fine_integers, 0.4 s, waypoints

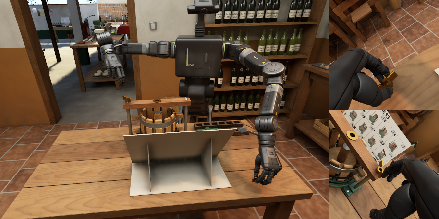R 407 -394 345, 0 0 -100, 77 64 0, 66, tips 15 6 124, 23 87 126, 6 87 125, -10 40 66, -22 39 59. L 683 270 50, 4 -17 -99, -97 -22 -1, 13, tips 15 -31 124, 24 -59 126, 6 -60 125, -10 -40 61, -21 -39 55. Base. Camera 1318 5 664, -88 -16 -45, -17 99 -2
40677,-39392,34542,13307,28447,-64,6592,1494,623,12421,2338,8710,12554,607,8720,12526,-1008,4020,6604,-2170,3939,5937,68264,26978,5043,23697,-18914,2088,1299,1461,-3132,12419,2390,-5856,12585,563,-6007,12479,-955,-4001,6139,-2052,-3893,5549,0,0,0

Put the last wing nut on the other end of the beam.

40706,-39481,34495,13306,28435,-76,6662,1566,610,12440,2404,8758,12550,652,8779,12535,-1019,4040,6477,-2126,3959,5832,68328,26920,5592,23661,-18885,2000,0,1658,-5029,11818,2191,-4631,12171,579,-5185,12074,-947,-4085,5673,-2086,-3996,5231,10,-20,-2
